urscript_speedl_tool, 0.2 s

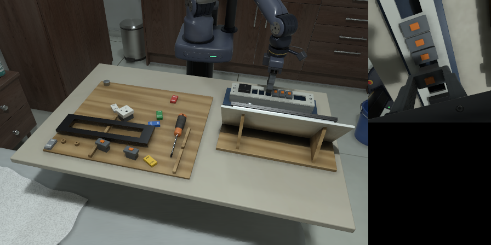R 334 615 967, -1 100 -1, -25 -1 -97, 43. Base. Camera 715, 0 64 76, 100 0 0

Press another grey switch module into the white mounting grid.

speedl(in_tool([0.001, -0.001, 0.051, 0.03, 0.03, -0.04]), a=5)
rq_move(178)
set_base([0.000, 0.000, 0.00])
